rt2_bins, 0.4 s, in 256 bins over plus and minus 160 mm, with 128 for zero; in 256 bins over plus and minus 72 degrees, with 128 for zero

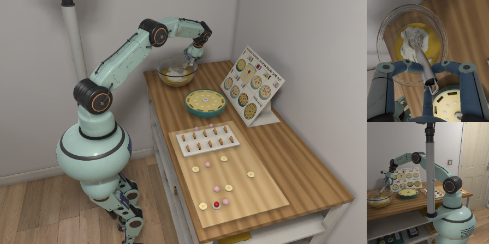R 548 441 173, -11 43 -89, 57 -71 -42, 22, tips 0 -22 132, 16 9 132, -15 9 132. Base. Camera 104 -980 921, 21 74 -63, 96 -27 0

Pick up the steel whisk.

0 95 167 159 112 116 127 244 128 128 128 128 128 128 128 128 128 128 128 128
